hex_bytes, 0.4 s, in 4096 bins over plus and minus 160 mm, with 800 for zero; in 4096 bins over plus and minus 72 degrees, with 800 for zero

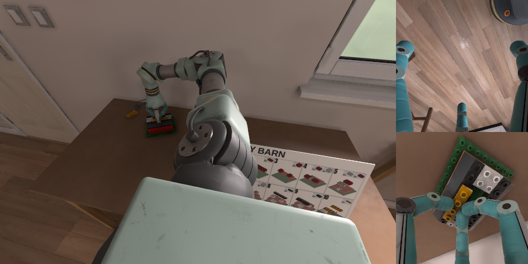R -199 561 617, 0 100 -1, -22 1 98, 10, tips 0 -22 134, 7 5 132, -7 5 132. L -155 317 -667, 0 100 0, 21 0 98, 142, tips 0 82 147, 71 -41 147, -71 -41 147. Base. Head -78 47. Camera 1403, 0 73 68, 100 0 0

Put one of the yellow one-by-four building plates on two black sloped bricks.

80B7FF806800800800FFF800800800800800800800800800800800800800800800000800800800800800800800800800800800800800800
